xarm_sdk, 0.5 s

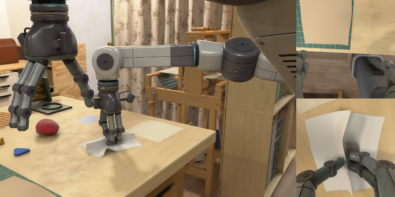R 712 86 894, -1 1 -100, -94 33 1, 5, tips 0 -10 142, 12 11 144, -12 11 144. L 562 373 1085, 0 0 -100, 0 -100 0, 126, tips 0 75 145, 12 -74 147, -12 -74 147. Camera 138 687 1238, 57 -78 -26, -81 -59 0
right.set_servo_cartesian([712.4, 86.0, 894.4, 179.2, 0.1, -109.3])
right.set_gripper_position(32)
right.move_thumb(0.0, -10.5, 142.1)
right.move_index(11.5, 11.4, 143.9)
right.move_middle(-11.5, 11.4, 144.0)
left.set_servo_cartesian([562.2, 373.2, 1084.9, 179.9, 0.1, 0.0])
left.set_gripper_position(850)
left.move_thumb(0.0, 75.2, 145.4)
left.move_index(11.5, -74.1, 146.5)
left.move_middle(-11.5, -74.1, 146.5)

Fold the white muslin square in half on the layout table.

right.set_servo_cartesian([712.4, 86.1, 900.0, 179.3, 0.1, -109.3])
right.set_gripper_position(1)
right.move_thumb(0.0, -7.6, 142.1)
right.move_index(11.5, 8.4, 143.9)
right.move_middle(-11.5, 8.4, 144.0)
left.set_servo_cartesian([561.8, 373.3, 1085.2, 180.0, 0.1, 0.0])
